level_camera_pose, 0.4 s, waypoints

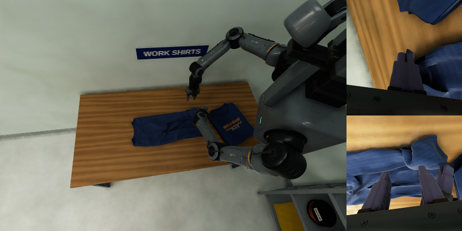R 223 1073 685, 2 99 -10, 97 1 25, 47. L 344 1177 640, 28 77 58, -33 64 -69, 2. Base. Camera 1271, 7 89 44, 100 -8 0
R556768421502599490597501525047 L586794410528577558467564431002 B500500500

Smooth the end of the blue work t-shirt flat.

R556768421502599489597501525047 L587797405527577558467564431003
